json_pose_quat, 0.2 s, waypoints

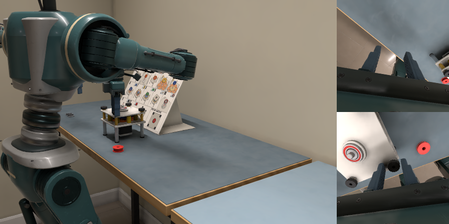R 295 65 123, -1 1 -100, -38 -93 0, 35. L 296 374 162, 0 0 -100, 34 -94 0, 50. Base. Camera -480 -1050 455, 67 71 -24, 73 -69 0
{"right": {"position": [0.295, 0.065, 0.123], "rotation": [0.003, -0.981, 0.193, 0.005], "gripper": 0.035}, "left": {"position": [0.296, 0.374, 0.162], "rotation": [0.001, 0.985, 0.173, 0.001], "gripper": 0.050}, "base": [0.000, 0.000, 0.000]}

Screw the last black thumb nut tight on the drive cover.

{"right": {"rotation": [0.002, -0.999, -0.037, 0.005]}}
